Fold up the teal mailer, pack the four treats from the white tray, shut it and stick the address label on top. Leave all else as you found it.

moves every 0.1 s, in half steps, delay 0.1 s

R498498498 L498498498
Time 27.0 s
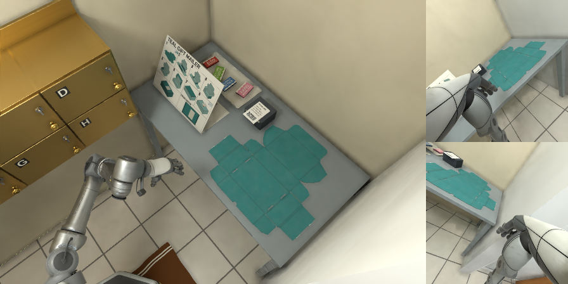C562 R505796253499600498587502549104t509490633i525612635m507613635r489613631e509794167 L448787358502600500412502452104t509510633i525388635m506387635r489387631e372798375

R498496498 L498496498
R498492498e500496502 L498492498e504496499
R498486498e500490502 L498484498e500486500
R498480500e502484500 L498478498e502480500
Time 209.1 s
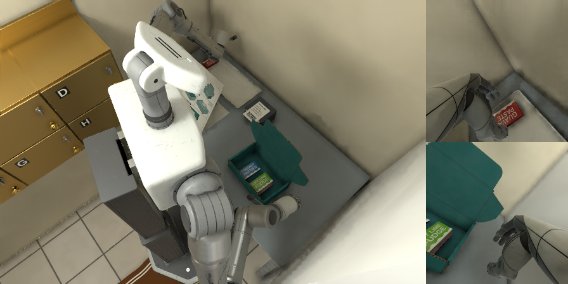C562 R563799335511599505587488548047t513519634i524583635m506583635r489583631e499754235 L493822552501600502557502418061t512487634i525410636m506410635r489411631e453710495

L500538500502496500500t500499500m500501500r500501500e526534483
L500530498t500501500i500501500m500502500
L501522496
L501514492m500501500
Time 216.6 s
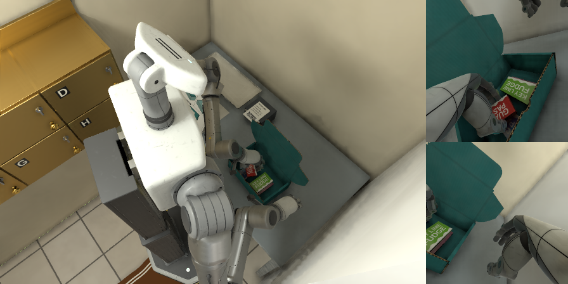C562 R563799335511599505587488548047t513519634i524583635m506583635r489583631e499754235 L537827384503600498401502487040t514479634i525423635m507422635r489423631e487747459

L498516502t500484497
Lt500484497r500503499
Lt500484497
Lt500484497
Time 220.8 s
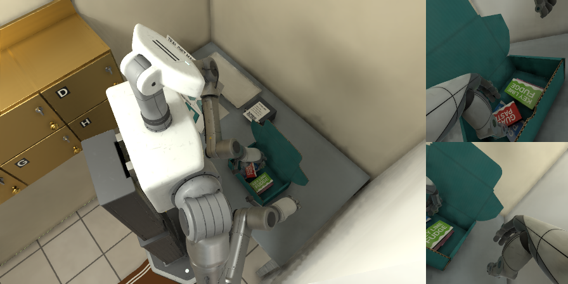C562 R561799333511599505587488548047t513519634i524583635m506583635r489583631e497754234 L538822385503600498402502480057t513486634i525413636m507413636r489412632e485745459

L511498510 B491498500
L511498510 B491498501
L514500514 B490498501
L518500517e511486508 B489497501
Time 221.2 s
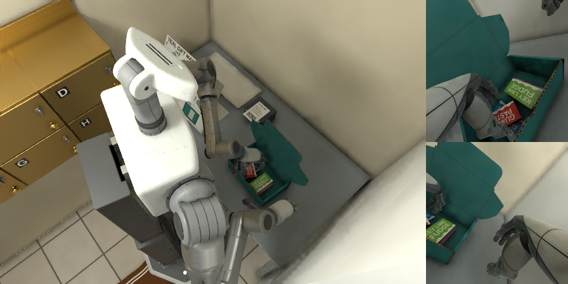C562 R558799331511599505587488548047t513519634i524583635m506583635r489583631e494754231 L537822385503600498402502480057t513486634i525413636m507413636r489412632e482744458

L518498515 B489497501
L518498515 B488497501
L518498515 B487497501
L520498517 B486496501
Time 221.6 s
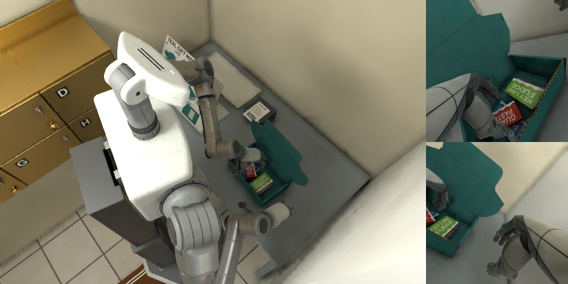C562 R553799328511599505587488548047t513519634i524583635m506583635r489583631e490754228 L537822385503600498402502480057t513486634i525413636m507413636r489412632e479742456

L520498517 B486496501
L522498517500502500500e513484508 B485496501
L524498517e515484508 B485496501
L524498519e509488505 B485496501
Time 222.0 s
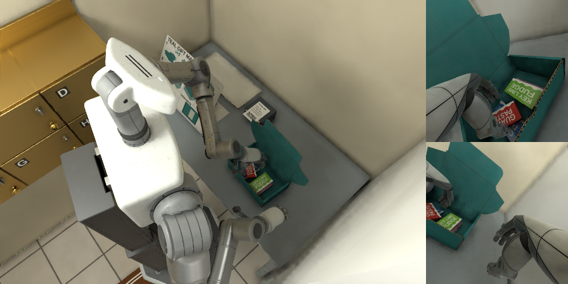C562 R548799323511599505587488549047t513519634i524583635m506583635r489583631e485754223 L537822385502600498402502480057t513486634i525413636m507413636r489412632e476739453

L523498521e507488505 B484496501
L524498519e509486505 B484496501
L524498519 B484496501
L526498520 B483496501
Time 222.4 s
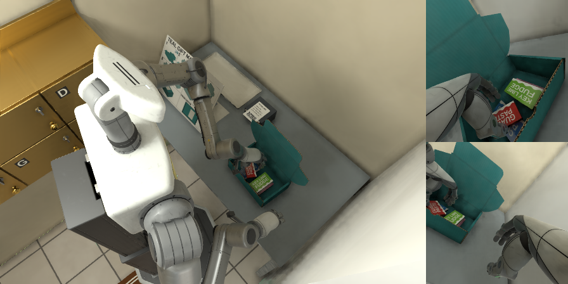C562 R543799319511599505586488549047t513519634i524583635m506583635r489583631e480754219 L537822385502600498402502480057t513486634i525413636m507413636r489412632e472736449

L525498522 B483496502
L524496519 B484496502
L524498519 B484496501
L526500520e512486504 B484496501
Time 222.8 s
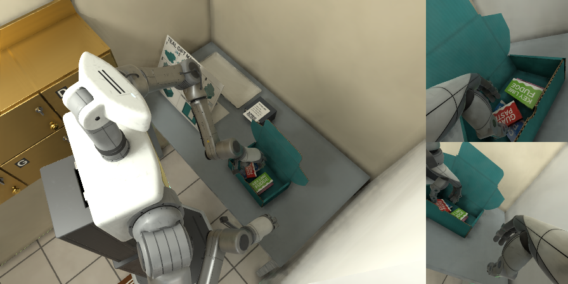C562 R537799315511599505586488549047t513519634i524583635m506583635r489583631e475754214 L537822385502600498402502479057t513486634i525413636m507413636r489412632e467734446

L524498519 B484496501
L524496519500502500500 B484496501
L522498517 B485496501
L522498517 B486496501
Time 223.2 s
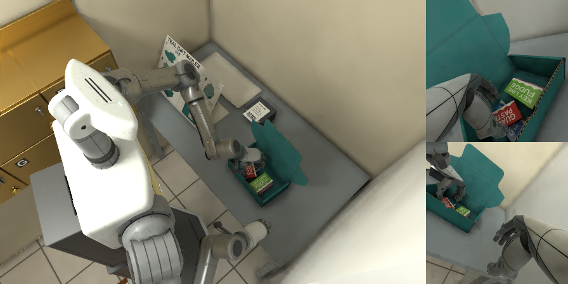C562 R531799311511599505586488549047t513519634i524583635m506583635r489583631e469754210 L537822385502600498402502480057t513486634i525413636m507413636r489412632e463732442

L522498517500500498500 B486496501
L520498517 B486497501
L518498517e512490500 B486497501
L518498515 B487497501
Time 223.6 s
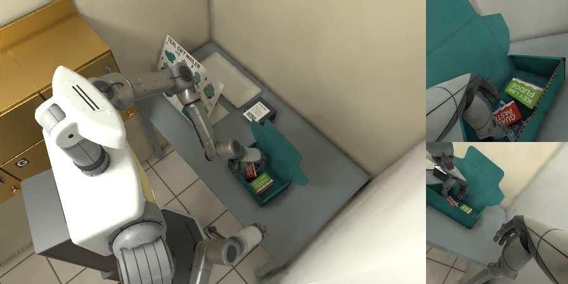C562 R527799307511599506586488550047t513519634i524583635m506583635r489583631e465754206 L537822385503600498402502480057t513486634i525413636m507413636r489412632e460730438

L516498514 B489497501
L516498512 B490497501
L516498514 B490497501
L513498512 B490498501
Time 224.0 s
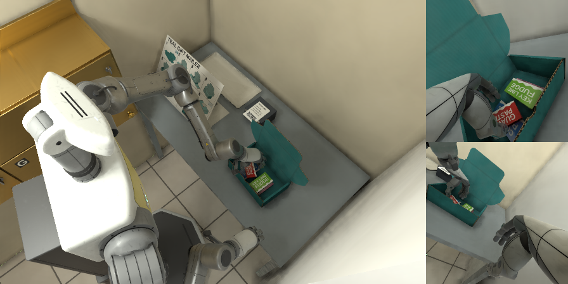C562 R523799304511599506586488550047t513519634i524583635m506583635r489583631e462754203 L537822385502600498402502479057t513486634i525413636m507413636r489412632e457729434

L509496509 B491498500
L509498509 B493498500
L509498507 B494498501
L507500507500502500500 B495499501
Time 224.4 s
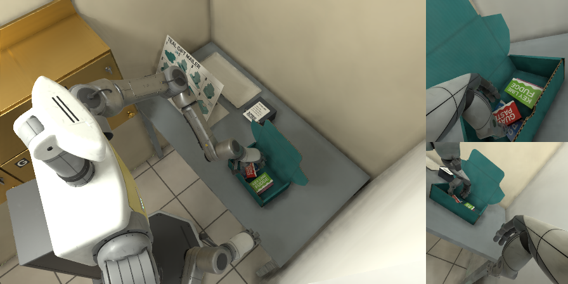C562 R520799302511599506586488550047t513519634i524583635m506583635r489583631e459754201 L537822385503600498402502479057t513486634i525413636m507413636r489412632e455729432

L505500507 B496499500
L503498505 B496499500
L502496502
hold
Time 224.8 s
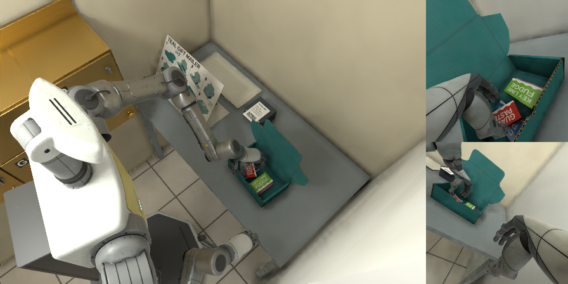C562 R519799301511599506586488550047t513519634i524583635m506583635r489583631e458754200 L537822385503600498402502480057t513486634i525413636m507413636r489412632e454728431

hold
hold
hold
hold
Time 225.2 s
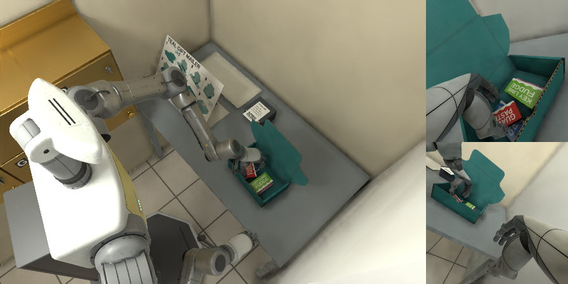C562 R519799301511599506586488550047t513519634i524583635m506583635r489583631e458754200 L537822385503600498402502480057t513486634i525413636m507413636r489412632e454728431

hold
Le488516496
L498498500e467544489
Le452562481
